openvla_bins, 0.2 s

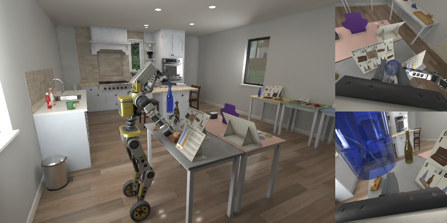R 39 53 1942, -18 -7 98, 98 -5 18, 0. L 32 -277 1834, 74 67 -3, -26 25 -93, 29. Base. Camera 777, 0 -96 -26

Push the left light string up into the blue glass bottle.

120 122 122 128 128 128 0 128 124 127 128 128 128 3 128 128 128
